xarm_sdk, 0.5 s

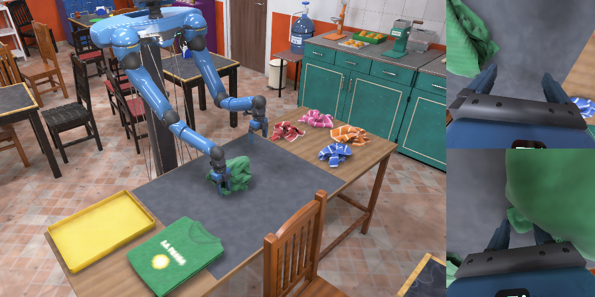R 660 -94 819, 17 1 -98, -1 100 1, 48. L 600 212 980, 0 0 -100, 0 100 0, 94. Base. Camera 1698 -931 1981, -64 52 -56, 65 76 -3
right.set_servo_cartesian([660.0, -94.4, 819.2, 179.2, 10.0, -179.8])
right.set_gripper_position(431)
left.set_servo_cartesian([600.2, 211.5, 980.4, 180.0, 0.1, -180.0])
left.set_gripper_position(850)
base.move(0.0, 0.0, 0.0)

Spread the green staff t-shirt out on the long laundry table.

right.set_servo_cartesian([658.4, -95.1, 811.9, 180.0, 9.6, -179.8])
right.set_gripper_position(377)
left.set_servo_cartesian([602.0, 211.5, 979.5, 180.0, 0.0, -180.0])
base.move(0.0, 0.1, 0.0)
